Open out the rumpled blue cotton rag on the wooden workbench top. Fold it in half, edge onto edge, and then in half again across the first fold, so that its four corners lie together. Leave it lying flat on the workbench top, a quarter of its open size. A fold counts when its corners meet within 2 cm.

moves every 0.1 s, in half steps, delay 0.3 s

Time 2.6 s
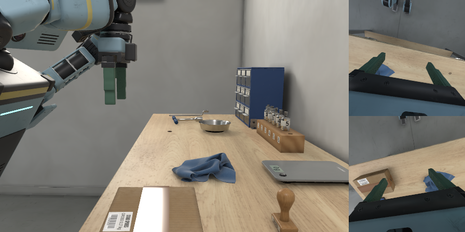C509 R464515423500600500503500600110e424481361 L445505507500600500503500600110e419478574

hold
R503502501502502499500 L506504499500504500500
R506508504504506498494 L514510496500512500495
R512516508505512498500 L525518493503524501500
R518524511508518494495 L540528491503538501491
R522530514510522493500 L554536488503548501500
R525534517512526492494 L562542487503554501495
R528536518514528492500 L566546485503558501500e538528472
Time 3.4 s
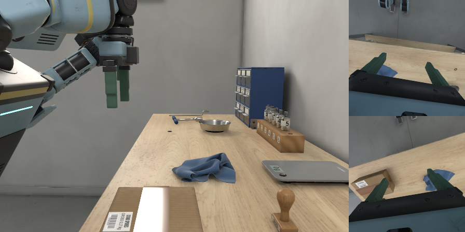C509 R466517424502600503509497600099e424482361 L449507506500600501516499599101e421479573

R528536518514528492495 L566546485503560501496e533526472
R528534518514528492500 L564544486503560501500
R528536518516528491494 L566546485503560501495e527516468
R530536517516528491500 L566546485504560498500e523510468
R529534515514528492495 L566544485504560498496e524512465
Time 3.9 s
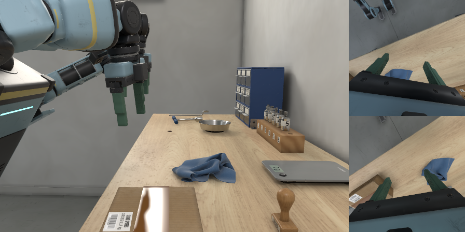C509 R473526428510599511530486594088e426486359 L464518502499600503558498581092e431487566

R527536516514528492500 L566546485503560501500
R530536517513528490495 L566544485503558501496
R530536517513528490500 L566546485504558500500
R527534516514528492494e505508502 L566544485504558498495
R527532516514528492500e505508502 L566544485502560499500
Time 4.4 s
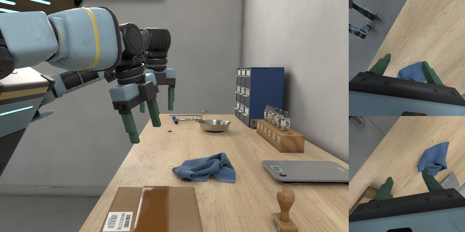C509 R481536433524595520554470579072e427490357 L484531497500600506595498533079e438492556

R529534515514526492495e506508504 L566544485503560501496
R529536515514526492500e509514505 L566544485504560500500
R529534515514528492496e512518508 L567544483503558501496
R526532514514526492500e512512512 L563540484502556499500
R526530513512524492500e509508511 L558538487502552499500
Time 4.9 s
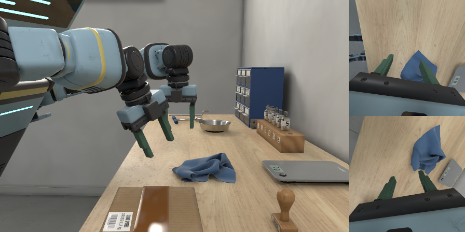C509 R489546437537590523569456558061e429493358 L501543493503600508598499478070e445500544

R519524509510520493500e509510509 L544530491502540499500
R512516508506514495500e507510506 L532520492502528499500
R506506504503506497500 L518508496502516499500
R501502502502502499497
R500502500500500500497 L502500499
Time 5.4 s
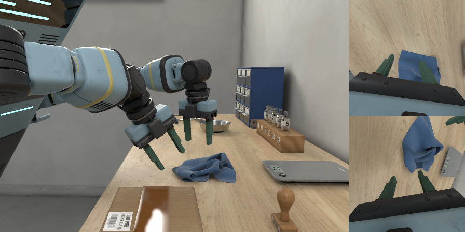C509 R495554440548585523576447538057e432496361 L515553490506600508580500440066e448507528

hold
hold
hold
R508502503498502505493
R519504509494504511474
R535510515492508521500
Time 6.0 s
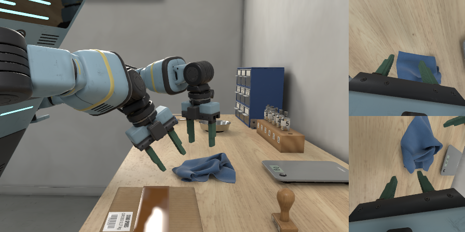C509 R496555440549584523576445536054e433497361 L517554489507599508575500434066e448508525

R546514519488510527475
R551516521486510531500
R547516520487508530486
R529520515491506524500
R512526508494506516500
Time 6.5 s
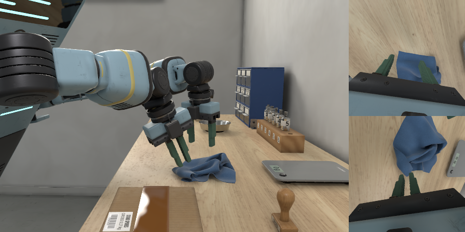C509 R504557443535593514586462534007e438498372 L517554489507599508575500434066e448508525

R495530498496504506500
R483530492
R473524490500500500500
R468514488
R466506487
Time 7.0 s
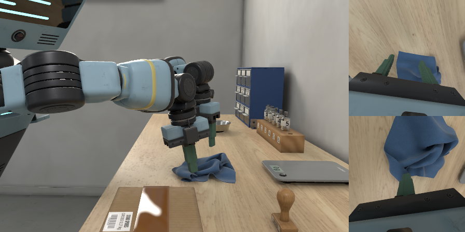C509 R508563446520598507593479531000e444504388 L517554489507599508575500434066e448508525

R462504484
R460502485e488484468
R460502485
R460500485
R463496486499500503510
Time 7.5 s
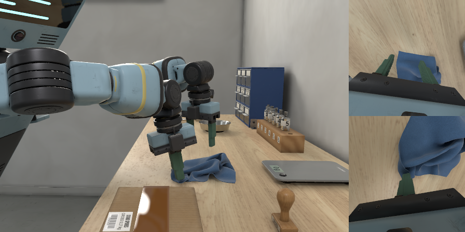C509 R500566443520598507593479531000e442503379 L517554489507599508575500434066e448508525

R473484488498502510508
R486470493498506514527
R504462500501510517500
R518462505504516518540
R526466508505520520500
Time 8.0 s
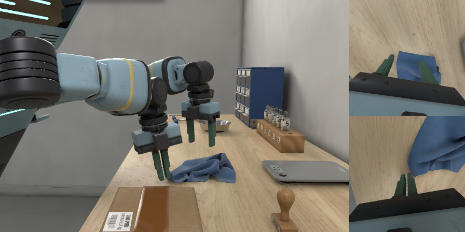C509 R490564439516599506594483530006e439500373 L517554489507599508575500434066e448508525

R527468510506520519519
R523476507506514513500
R515484504503510507500
hold
R503498501
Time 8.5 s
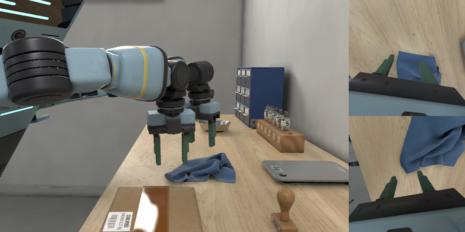C509 R496555441501600509599498515055e441499380 L517554489507599508575500434066e448508525

R502500499500500500500
hold
R500502500500500500494 L500500500500500500491
R504506505 L500504500498500501500
R509514509500498500487 L498510501496500502472
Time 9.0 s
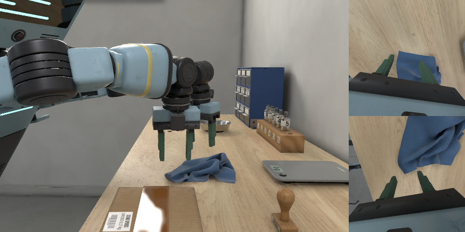C509 R497553441499599510599500512055e442499383 L517554489507599508575500434066e448508525

R517524512500496500500 L496520502496500502500
R520532515500496500494 L496526500495500504487
R516536515500496500500 L496530500495500504500
R509534509 L497530499496500502500
R497528503 L498528501
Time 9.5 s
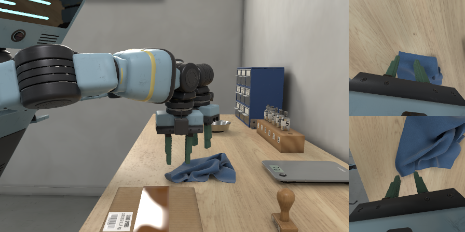C509 R499556443499599510599500513036e443501385 L517556489506600506575500434038e449509527

R485522500 L500524500
R479518497 L500522500
R478514495e494494478 L499518498
R482512495 L500514500
R488508499 L500510500
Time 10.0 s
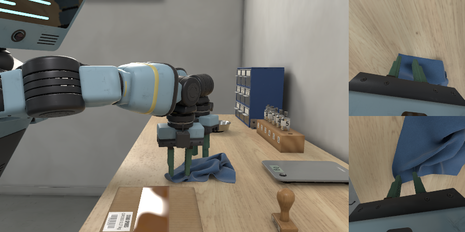C509 R499565445498599510599500515030e444506387 L516564489504600504575499434030e449514529

hold
L500502500
hold
L500500500
hold
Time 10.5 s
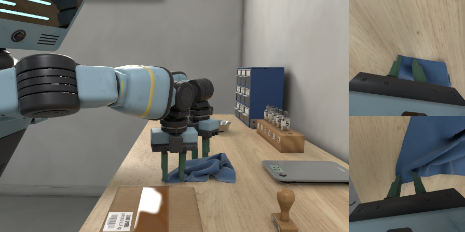C509 R496567444499599510599500515030e443505383 L516567489504600504575499434030e449516529

R500502500 L500504500
R500506500 L500506500
R500508500 L500508500
R500506500 L500506500
R500506500 L501508502
R500508500
hold
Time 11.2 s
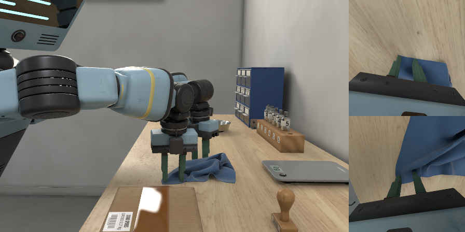C509 R496568444499599510599500515030e443506383 L516568489504600504575499434030e449516529

hold
R500508500500500500500 L500510500501500502500
R500508500499500498490 L501510502501500502490
R499508503 L503510501501500502500
R500508504500500500490 L503510503501500502490
R500508504501498502490 L503510503500500500490
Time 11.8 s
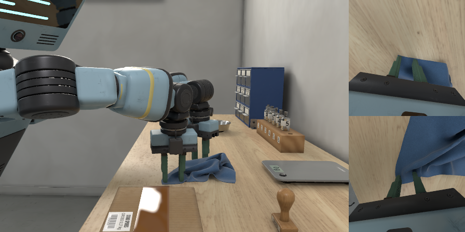C509 R496568444500599511599499515029e443506383 L516568489503600504575500434030e449516529

R499508503501498502494 L504510505500500500491
R500508504501500502495 L504510505500500500495
R500508504 L506510504502500499495
hold
hold
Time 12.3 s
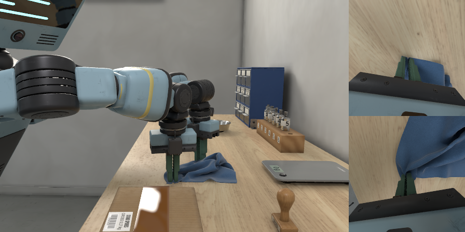C509 R496568445500599511599498516003e443506383 L517568490503600504575500434009e449516528

hold
R501496502 L503498501499496498500
R503482501498502501500 L504484500497494497500
R509456500 L506458499495488494500
R512434497500504500500 L505434498492484488500
R518422492502506499500 L505420498489478485500
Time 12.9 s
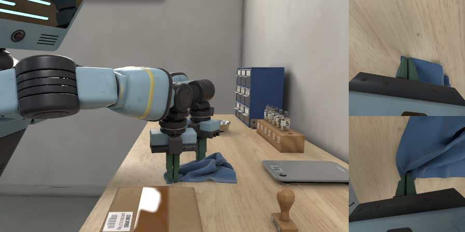C509 R496568445500599511599499515003e443506383 L517568490503600504576500435003e449516528

R526418490503506497500e497484508 L509416496485476487500e490458527
R534416489505506491500e491462509 L509416496484474485500e489456525
R540418486505508487500 L509416496482472484500e487460530
R544414486507508481500 L508416498481472482500
R545420488508508479500 L511418499481474482500
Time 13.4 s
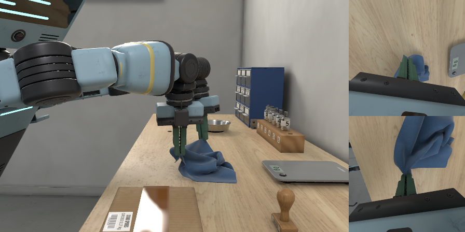C509 R500551443501599511599497511003e443500386 L519551489513599496585487449003e448508533

R549422486509506476500 L517422499479478483500
R551420487511506471500 L519422498479478483500
R550422490512506468500 L520422500479478483500
R551424492513506466500 L521424497478480481500
R553432491512506464500 L527430496479484479500e490478511
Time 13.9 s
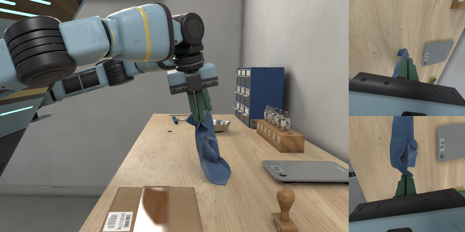C509 R513527439521596518597478503003e439490387 L522526489532593483591465477003e445499540

R556442492512506464500 L534444498481486478500e492484510
R558458491512504464500 L542458496484490474500
R560474492510502465500 L550476495487494471500
R549496493507502473500 L545496493490496474500
R534510493504502485500 L532510494494498483500
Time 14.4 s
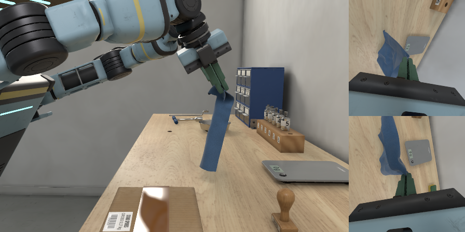C509 R527508437552582526585448494003e437486384 L530508488552581473584446500003e443494543

R509522496500500500500 L509524496498500496500
R484532499496498515500 L486532498502500510500
R465542501492500526500 L467540500506500522500
R456548500491500533500 L454548501507500530500
R452550500489500534500 L450552501509500533500
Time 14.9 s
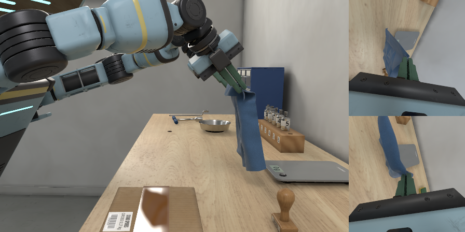C509 R536510435562573528577437492003e437489381 L537510486563572470576436506003e444497545

R449552499489500534500 L450554501510500535500e502500490
R447554500490500535500 L449554499512502536500
R447556500492500535500 L447552500512500536500
R448556502491500533500 L446554498510500537500
R447556500491500533500e505508511 L445554501510500537500
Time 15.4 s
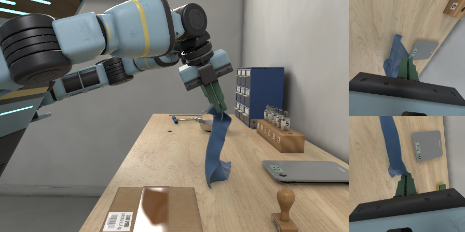C509 R523523435538590521592462496003e439490383 L525523487540588476591459501003e444499544

R445554501491500528500 L444554502511500533500
R441554501491500524500 L441558501510500526500
R436560499493500519500 L436560500506500519500e499522531
R431566498496500515500 L432566500504500514500e496522544
R429566499 L430566501502500510500
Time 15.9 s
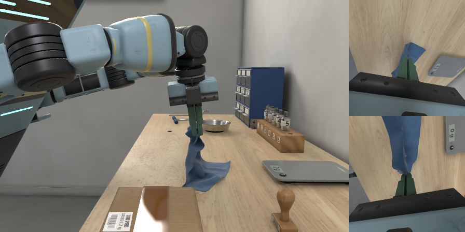C509 R509538436511598514599489498003e440493385 L510537487511598486599489498003e446502541

R429568499498500505500 L429568499501500506500
R432562500500500504500 L434562499500500504500
R436560500500500504500 L436560500
R445550501 L445550501
R452542500 L452544500501500502500
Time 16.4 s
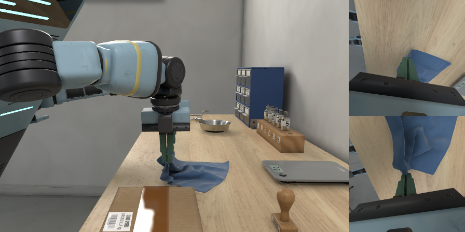C509 R490555436502599510600498498003e438497374 L492555487501599489600498498003e444510552

R461532500 L461532500e494510516
R470526501 L469526499e493502514
R480516500 L480514500e497506508
R491510500 L489510501e498506505
R496506500499498503500
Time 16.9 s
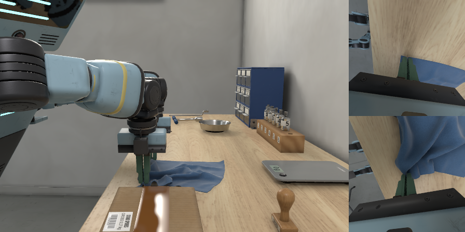C509 R478566436501599510600499498003e436500367 L479566487500599490600500498003e442516561

hold
R500504500
hold
L500506500
R496504500 L496506500
R491504500500500500516 L491504500501500502515
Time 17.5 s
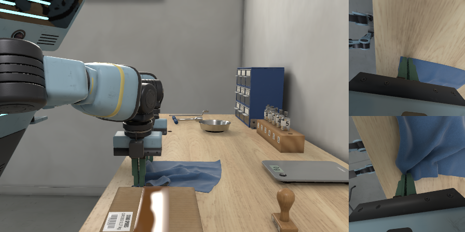C509 R475568436500599510600500498003e436501366 L476568487500599490600500498003e441516562

R485502500 L485504500
R482502499500500500529 L483504501500500500527
R482504499 L483504501
R482504499500500500506 L485504500498500501506
R487504500 L487504500
R493502499 L491502500
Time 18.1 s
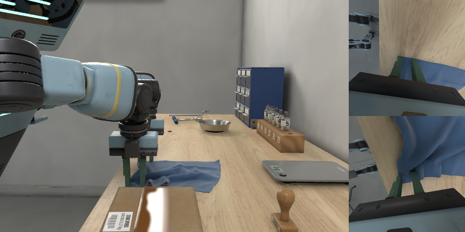C509 R472568436500599510600500498033e435500365 L473568487500599490600500498032e441516563

R497494499e498492501 L497496499
R500486500e496486502 L502486499501500502500
R509474500 L509474500
R519466498501500502496 L518468501500500500497
R538466496501500502497 L535468499
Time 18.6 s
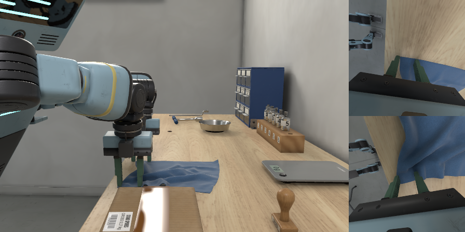C509 R469568436500599510600500498039e435500363 L471567487500599489600500498038e440516564

R556472497500500500494 L553474500500500500496
R569482497 L569480502e514488467
R573488497 L574486503e516490462
R572490498 L572490502500500500500e514494463
R563490498 L563492502500500500497
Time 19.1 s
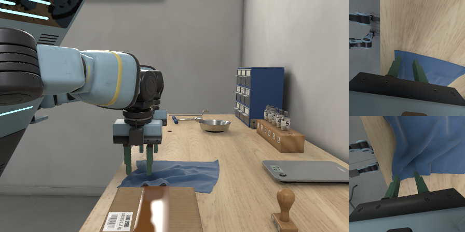C509 R477560435500599511600501498039e435498366 L478560487499599489600500498033e442513561

R546492499 L547494503
R530496497 L529496502
R515498500499500498497 L513498500
hold
R500500500
